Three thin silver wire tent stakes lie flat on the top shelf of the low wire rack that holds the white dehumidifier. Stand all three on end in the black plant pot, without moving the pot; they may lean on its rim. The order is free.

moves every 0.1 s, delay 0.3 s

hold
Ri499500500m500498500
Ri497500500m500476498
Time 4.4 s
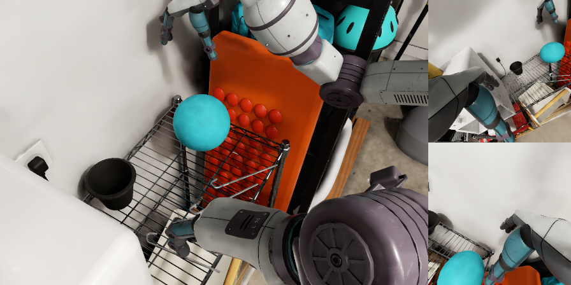C549 R483633447500600500414500551119t521486652i530630654m506630655e588657439 L506616297500600500586500449119t521514652i530370654m506370654e552620188

Ri494500500m501446482
Ri493500499m502433454
Rm502451448
Rm502479463
hold
Rm501498492
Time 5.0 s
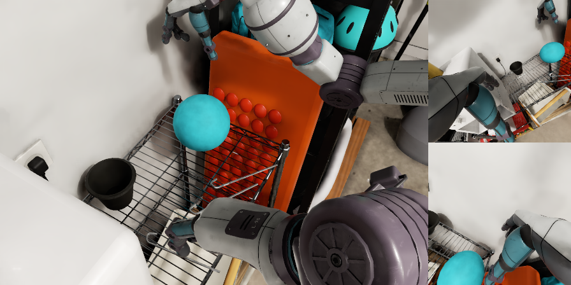C549 R483633447500600500414500551086t521486652i523626654m507559613e588657439 L506616297500600500586500449119t521514652i530370654m506370654e552620188

Ri499499500m500500494
R490496495499496500500t500503501i499496500e498489506
R474491487498490499500t500507501i500493500e494470515
R462488478497485499500t500510501i500493499e490456518
R458491470496483499500t500511501i500493499e488454514
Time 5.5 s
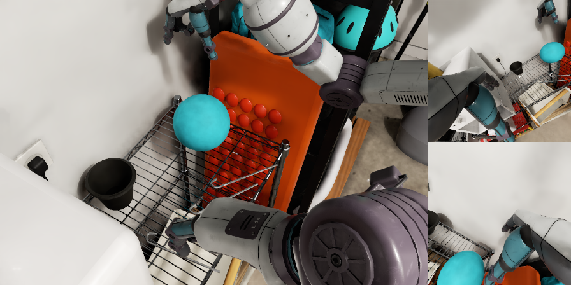C549 R481632446500600499413500549081t521487652i521621655m508555593e587656440 L506616297500600499586500449119t521514652i530370654m506370654e552620188

R461496463496482500500t500510500i500493499e489459509
R468502457496481500500t500510500i500492500e488472498
R476508452495481501500t500511500i500490496e487490487
R483515449495481500500t500509499i501489491
R490520449495482500500t500510493i502490485
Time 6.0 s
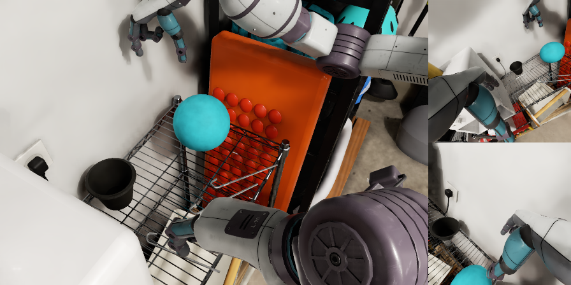C549 R463629430504600496402505521058t522503653i521609655m508555593e581634445 L506616297500600499586500449119t521514652i530370654m506370654e552620188

R495523449495482500500t502511486i503491484
R500526450495481499500t502510484i502491490
R504526451496481499500t502506487i502491496
R507528452496482499500t501506492
R509529453496482499500t500508497i501495500
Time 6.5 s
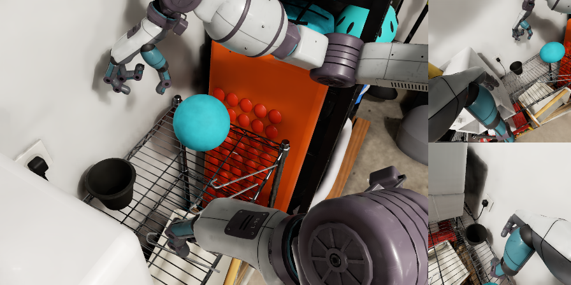C549 R458639403508599490401507488032t524521641i525591636m508555593e576639434 L506616297500600499586500449119t521514652i530370654m506370654e552620188

R509531454495481499500t500510499i500495500
R509532455495481499500t500508500
R509534457496482498500t500503500e500511489
R509535458496482498500e500504495
R509536461496482499500t500501500e499500498
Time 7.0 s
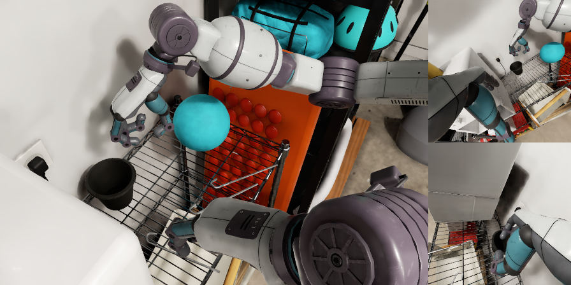C549 R462655379513598487411506455016t524532634i526582635m508555593e575650425 L506616297500600499586500449119t521514652i530370654m506370654e552620188

R508539462496482499500t500499499e498499496
R507542465496482499500t501502498i501496498m500500498e496495497
R506544467495482498500t500501500i500500499m500499500e494491496
R506548472495482498500t500502500i500498500e492490492
R505550476496482499500i500502501m500500501e490489486
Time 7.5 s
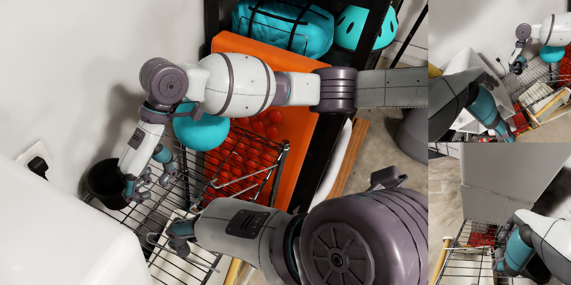C549 R467675358520597488431505428014t524533633i526580635m508555592e574649422 L506616297500600499586500449119t521514652i530370654m506370654e552620188

R504550481496483499500i500501501e488489482
R503550486496485499500e487491477
R501544493497490499500e490494480
R499534497e494497487
R500522500500499500500e498499494
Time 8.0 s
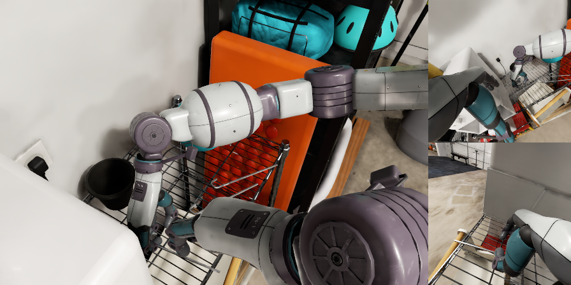C549 R470701346527596488457501410012t524535633i526581635m508554593e568644414 L506616297500600499586500449119t521514652i530370654m506370654e552620188

hold
R500500501
hold
hold
hold
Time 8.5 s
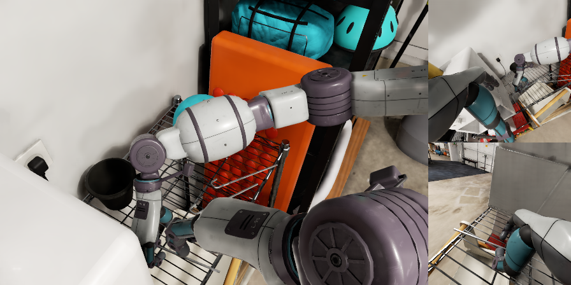C549 R470710345527595488461500408012t524535633i526581635m508554593e566643410 L506616297500600500586500449119t521514652i530370654m506370654e552620188

hold
hold
R499500500
R499500500
hold
hold
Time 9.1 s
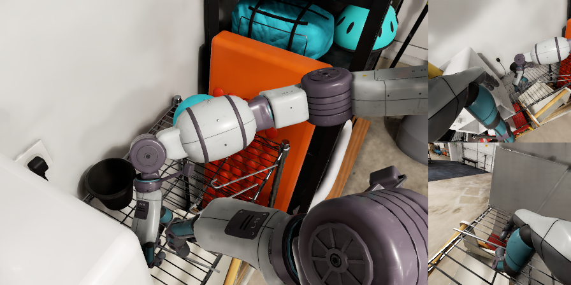C549 R470710345527595488461500408012t524535633i526581635m508554593e566643410 L506616297500600500586500449119t521514652i530370654m506370654e552620188

hold
R500501499
R499502497e498496498
R498503495e497494497
R497502496e497494497
R499504497e499499497
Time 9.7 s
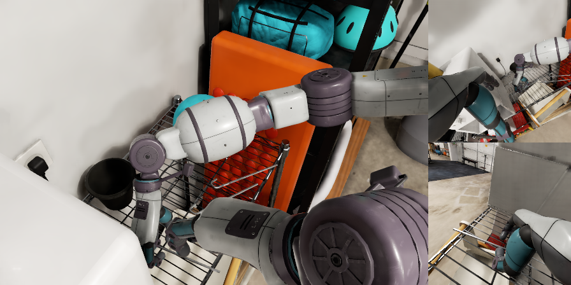C549 R469711344528595488461500408012t524535633i526581635m508554593e566643409 L506616297500600499586500449119t521514652i530370654m506370654e552620188

R500505499e500501498
R500506500e501502498
R500506500e501503497
R500500500
hold
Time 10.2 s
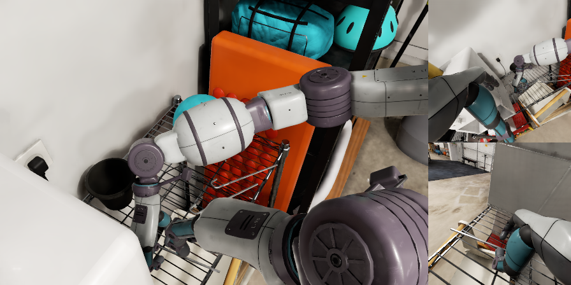C549 R469713343527595488461500408012t524535633i526581635m508554593e565642408 L506616297500600499586500449119t521514652i530370654m506370654e552620188

hold
hold
hold
Ri499501500
Rt500501501i500499500
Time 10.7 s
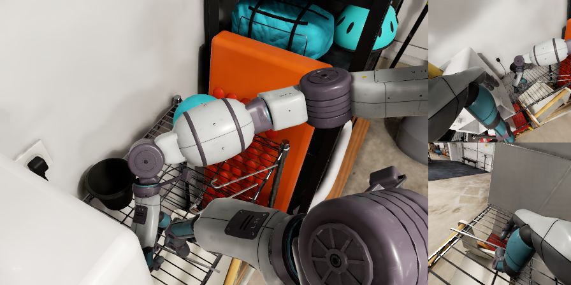C549 R469713343527595488461500408012t524535633i526581635m508554593e565642408 L506616297500600500586500449119t521514652i530370654m506370654e552620188

Rt500504500i501495500
hold
Rt500504500i501495500
Ri500495500
Ri500495500
Rt499502500i500495500
Rt500503500i501495500
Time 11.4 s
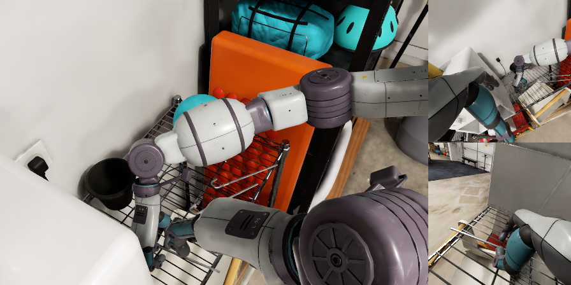C549 R469713343527595488461500408004t525540633i527574635m508554593e565642408 L506616297500600500586500449119t521514652i530370654m506370654e552620188

Rt500504500i501495500
Rt500504500i501495500
Rt500504500i500497500
Rt500504500
Rt499500500
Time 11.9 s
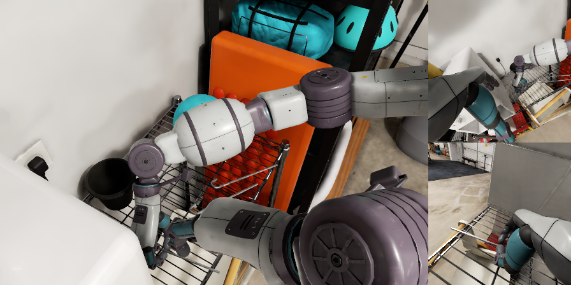C549 R469713343527595488461500408000t525544633i528567636m508554593e565642408 L506616297500600500586500449119t521514652i530370654m506370654e552620188

R500497500t500501499i501497498m500500499
R500493500t500503498i501495497m500500496
R500487500t501504498i501495497
R500482500m500500496
R500476500i501496498m500500496
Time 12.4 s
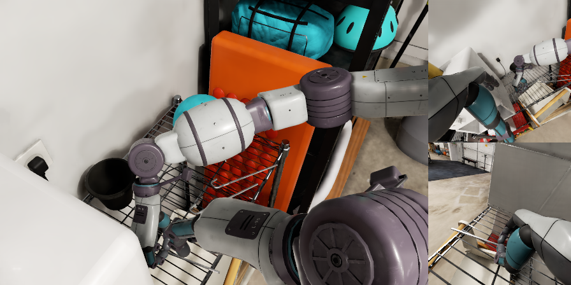C549 R469712343527595488461500408000t524545633i528565635m508554591e565642408 L506616297500600500586500449119t521514652i530370654m506370654e552620188

R500473500t500503499m500500496
R500481500m500500496e499489508
Rm500500496
hold
Ri500496498m500500497
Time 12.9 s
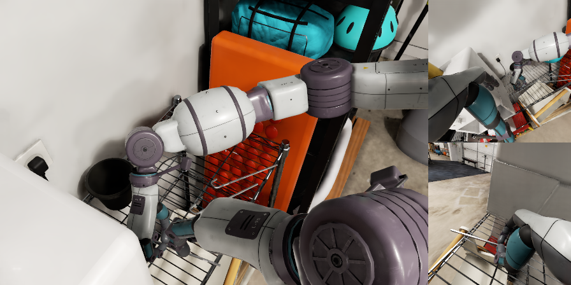C549 R469701343527596489461500408000t524545633i528565636m509555585e565637413 L506616297500600500586500449119t521514652i530370654m506370654e552620188

hold
hold
hold
hold
hold
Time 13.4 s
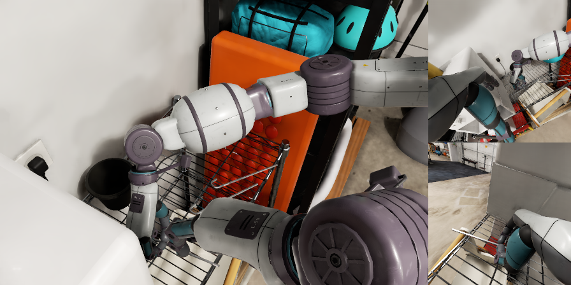C549 R469700343527595488461500408000t524545633i528565636m509555581e565636413 L506616297500600500586500449119t521514652i530370654m506370654e552620188

R500484500504504504500
R500467502509507508500
R499456506511509511500t501504498m500501499
R497458508511509511500t501505498i501495497e505461530
R493461512511509511500t501506497i501494496m500501498e503458525
R489462515511509511500t501507497i501493496e503458519
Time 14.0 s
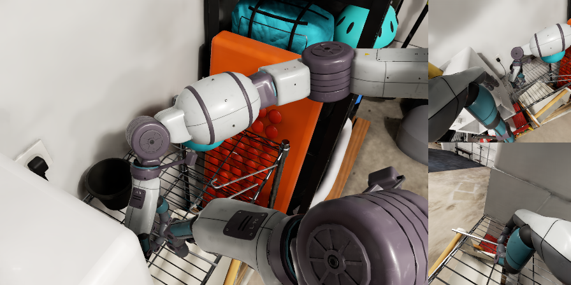C549 R468690344518598497453506412000t524545633i528565636m509555581e566629423 L506616297500600500586500449119t521514652i530370654m506370654e552621188

R487466519511510511500
R485467521511510511500t501508496i502492495
R484470524512509511500
R484473525512509511500t501509496i502491495
R482474527512509511500e502467504
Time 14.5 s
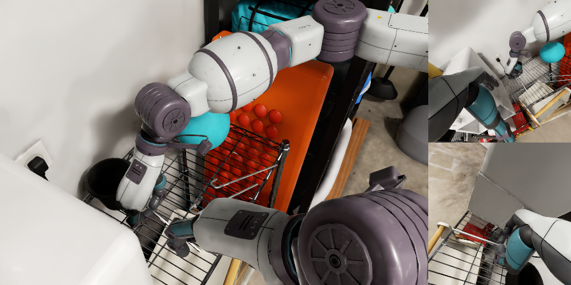C549 R461671354499599516437511424000t524546633i528565636m509556579e568608432 L506616297500600500586500449119t521514652i530370654m506370654e552620188

R480477527512509511500e502470501
R479480529512509512500t501507497i501492496e501474499
R479481529512509512500t501508496i501492495
R480482530512510511500
R479484530512510511500
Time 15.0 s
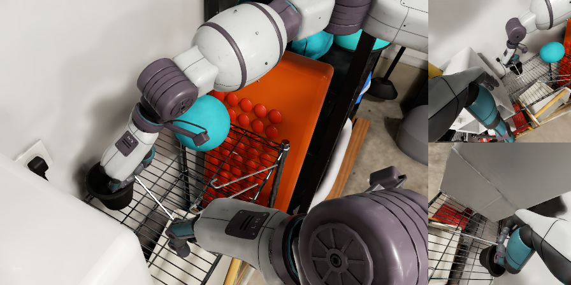C549 R451658369485592537423512438000t524546633i529565636m509556579e569593434 L506616297500600500586500449119t521514652i530370654m506370654e552620188

R478486531512509511500
R477489531512509512500e497490491
R477493532512509512500e495493488
R477496532512509511500e494499487
R480503528511508510500
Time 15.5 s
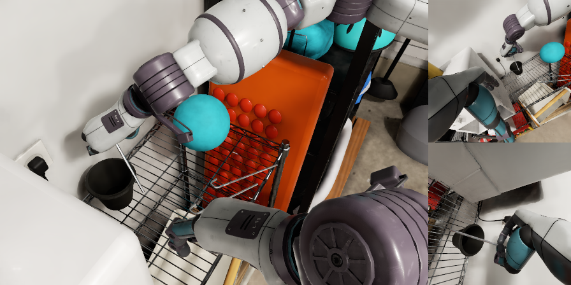C549 R440649386476578558411507454000t524546633i528565636m509556579e568586431 L506616297500600499586500449119t521514652i530370654m506370654e552620188

R484508522509507508500e493516491
R490506513506504505500e496514495
Re498507498
R500501500t501507496
Rt501505498i501495497
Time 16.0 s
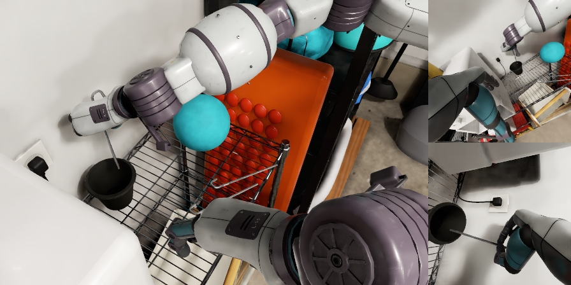C549 R430649399474564573406500467000t524546633i528565636m509556579e565590426 L506616297500600499586500449119t521514652i530370654m506370654e552620188

Rt500504498i500496497
Rt501504498
Rm500500501
R499501501
hold
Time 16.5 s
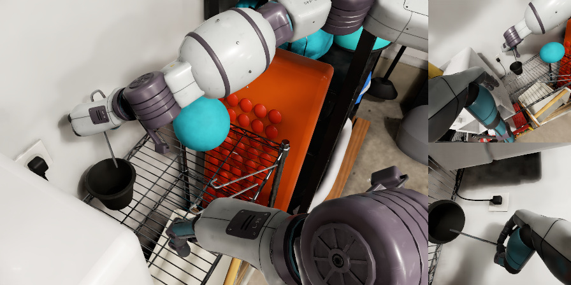C549 R430649399474563573406499467000t524546633i528565636m509556579e565590426 L506616297500600500586500449119t521514652i530370654m506370654e552620188

hold
hold
hold
R495517498e496521496
R490533495501499499500e493543492
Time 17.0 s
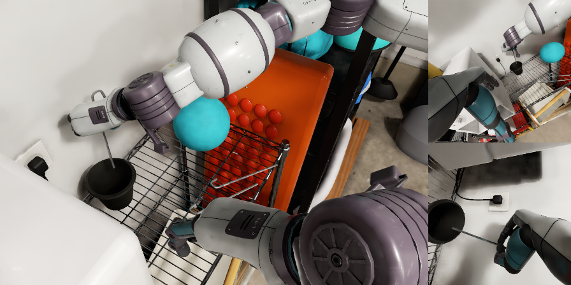C549 R430650399474563573406499467000t524546633i528565636m509556579e565590426 L506616297500600500586500449119t521514652i530370654m506370654e552620188

R491547493e494559492
R494545494502499500500t501505498i501495497e498560493
R498542494t501506497i501494496m500500499e502556493
R501537494t501507497i501493496e503549492
R503529495t501508496i502492495e503533494
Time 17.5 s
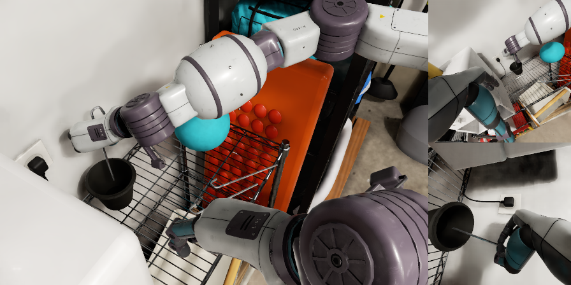C549 R427665397474563574406501466000t524546633i528565636m509556579e563611422 L506616297500600499586500449119t521514652i530370654m506370654e552620188

R502521497t501509496
R500511499t501507497
Rt500505498i500495497
Rt501504498
Rm500500501
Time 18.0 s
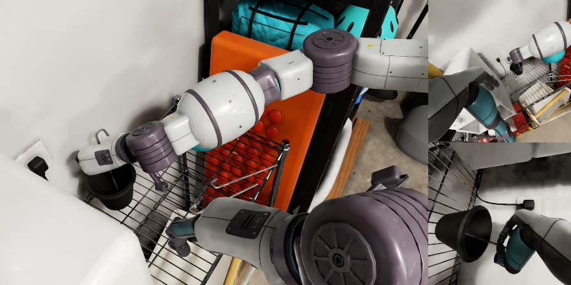C549 R427679395474562574406501466000t524546633i529565636m509556579e564626419 L506616297500600500586500449119t521514652i530370654m506370654e552620188

hold
Rt501504498i501496497
R500500500
hold
hold
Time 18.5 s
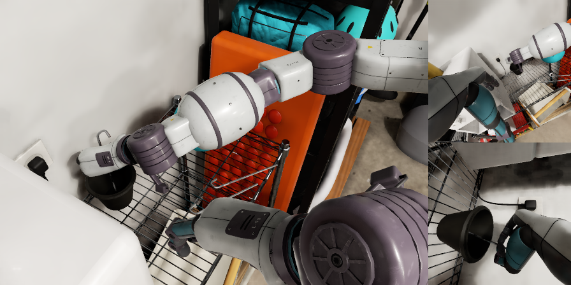C549 R427679395474562574406501466000t524546633i528565636m509556579e564626420 L506616297500600500586500449119t521514652i530370654m506370654e552620188

R501499499t500502499i500498499
Rt499500500i500499500
Rt500499500i500501500
Rt500499500
Rt500498500i500502500
Ri500502500
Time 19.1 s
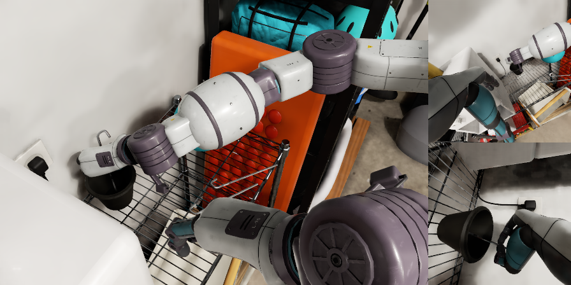C549 R428679395474562574406501466000t524545633i528565636m509556579e564626420 L506616297500600500586500449119t521514652i530370654m506370654e552620188

Rt500495500i499507500m500499503
Rt500492500i498510500m500499507
Rt500492500i498511499m500500507
Rt500495500m500500508
Rt500499500m500500507
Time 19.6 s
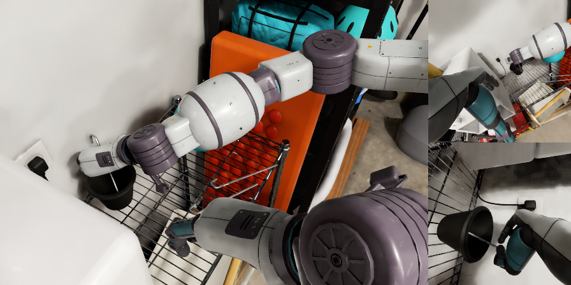C549 R428679395474562574406501466003t524540633i527573636m509555583e564626420 L506616297500600500586500449119t521514652i530370654m506370654e552620188

R501499498t500501500i500501500
R506496489499498498500
R512492479498495496500m500500501
R517491477497491492500
R520493480496488489500
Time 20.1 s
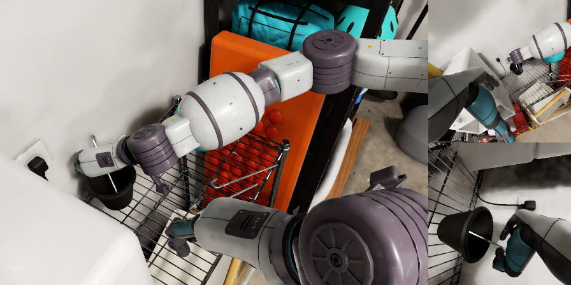C549 R428678393474562573406502465010t524537633i526580635m509555592e565625420 L506616297500600499586500449119t521514652i530370654m506370654e552620188

R522495485495486488500
R523497487495486487500e508490520
R524499490495486487500e508491519
R524500490495486487500e508493518
R525502492494486487500
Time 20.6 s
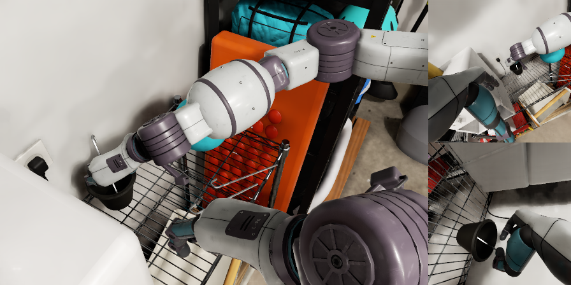C549 R439676383471571564417514446010t524537633i526580635m509555593e568622429 L506616297500600500586500449119t521514652i530370654m506370654e552621188

R526502493494485486500
R525502497494485486500
R525503497495486487500
R526505498495486487500
R526505497495486486500
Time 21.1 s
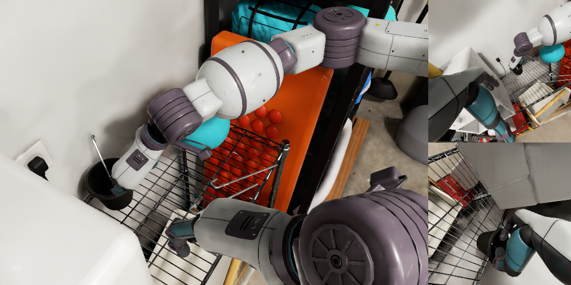C549 R452676378473583549439525425010t524537633i526580635m509555593e572620437 L506616297500600500586500449119t521514652i530370654m506370654e552621188

R526505499495486486500
R525506499494486486500
R525507500494486487500
R525508500495486487500e502505500
R524508500495486487500e500504498
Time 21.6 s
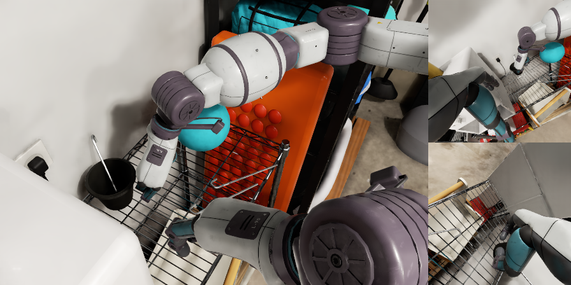C549 R466679377481591536467529410010t524537633i526580635m509555593e575623442 L506616297500600500586500449119t521514652i530370654m506370654e552621188

R523508499495486486500
R524512499495486486500
R523513499496485486500
R522514500496485487500
R521515499495486487500
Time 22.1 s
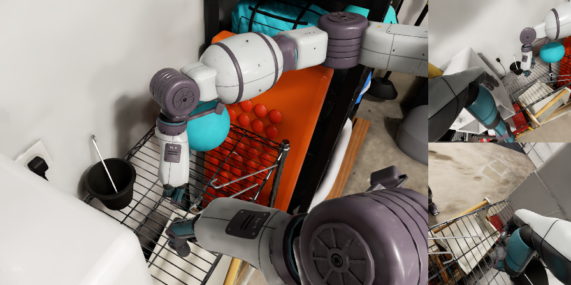C549 R479684376494597525497524403010t524537633i526580635m509555593e576627441 L506616297500600500586500449119t521514652i530370654m506370654e552620188

R520517499495486486500
R518519499496486486500
R516521499496486487500
R514523499496486487500
R512526499496486488500
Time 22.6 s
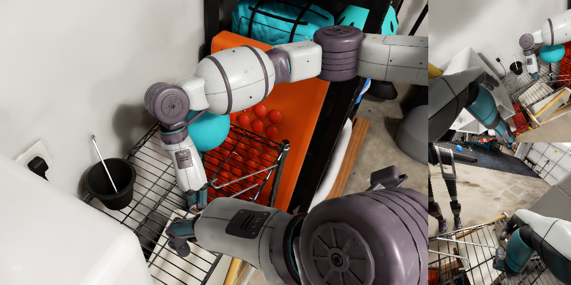C549 R490692375510598517527514405010t524537633i526580635m509555593e574633435 L506616297500600499586500449119t521514652i530370654m506370654e552620188

R510529499497487489500e487505471
R507530499498492493500e490500479
R503526499500497497500e495501488
R502517500
R502508500
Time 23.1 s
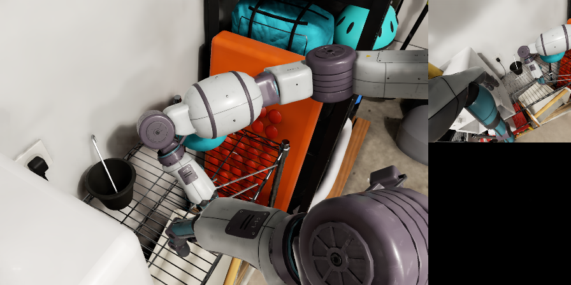C549 R497705375525596514549500413010t524537633i526580635m509555593e569637423 L506616297500600499586500449119t521514652i530370654m506370654e552620188

hold
hold
hold
hold
R499501500
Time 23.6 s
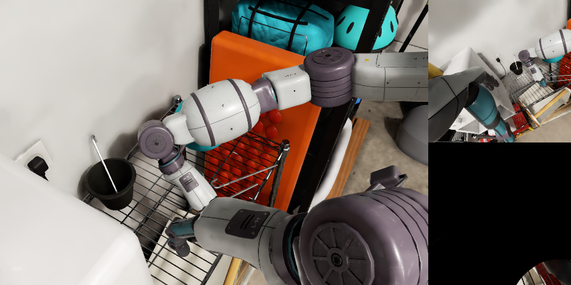C549 R498710375526596514549500413010t524537633i526580635m509555593e569638422 L506616297500600499586500449119t521514652i530370654m506370654e552620188

R499503501
R499504502
R499505502
R499505501
R500505501
R500505500
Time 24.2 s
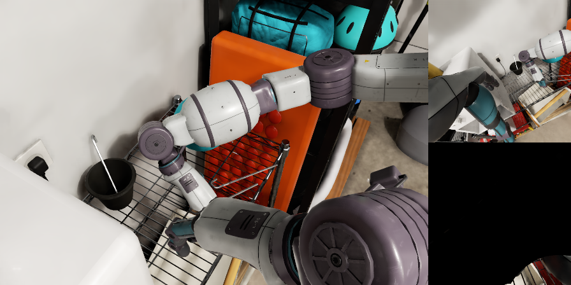C549 R497711375526596514549500413010t524537633i526580635m509555593e569639421 L506616297500600499586500449119t521514652i530370654m506370654e552620188

R500506500
R500506500
R500499500
Rt500500501
Rt500500501
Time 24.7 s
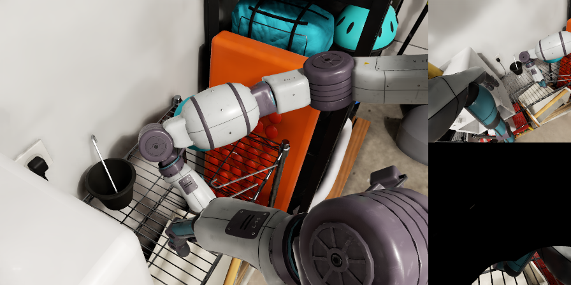C549 R497713376526596514549500413009t524537632i526580635m509555593e568640420 L506616297500600500586500449119t521514652i530370654m506370654e552620188

R500500500
hold
hold
Rt500503500i500497500
Rt500505500i500495501
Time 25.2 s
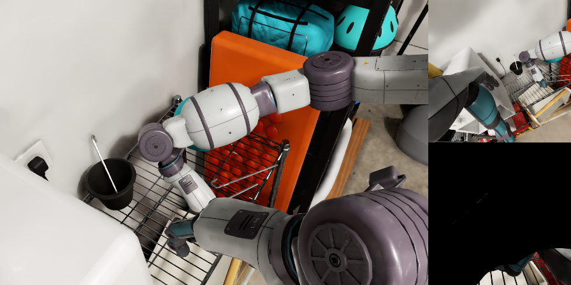C549 R497713375526596514549500413009t524537633i526580635m509555593e569640420 L506616297500600499586500449119t521514652i530370654m506370654e552620188

hold
Ri501495500
Rt500502500i501494500
Rt500502500i501494500
Rt500503500i501495500
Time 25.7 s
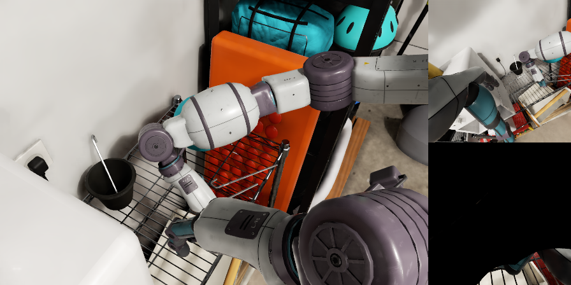C549 R497713375526596514549500413003t524542633i526575636m509555593e569640420 L506616297500600500586500449119t521514652i530370654m506370654e552620188

Rt500504500i501494500
Rt500504500
Rt500504500
R500498500t500500499i500499499
R500495500t500503498i500496497m500500499
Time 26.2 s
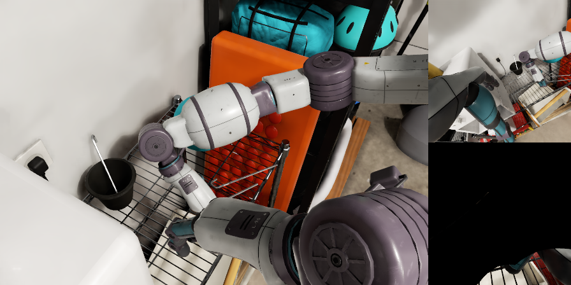C549 R497713375526596514549500413000t524545634i528566636m509555593e569640420 L506616297500600500586500449119t521514652i530370654m506370654e552620188

R500489500t501506496i501493495m500499496
R500483500i501493496
R500478501t501504498i501495497m500500496
R500474500i501496498m500500496
R500478500m500500496
